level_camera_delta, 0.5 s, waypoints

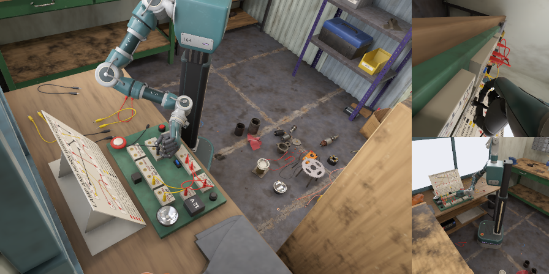R -63 948 749, -78 38 -51, 56 5 -83, 0, tips 18 35 107, 21 55 107, 6 45 63, -10 43 56, -22 42 51. Base. Camera 1791, 10 74 67, 99 -14 0

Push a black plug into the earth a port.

R499499499500500500503t500498500i500502500m500500501r500499500l500500500 B500500500
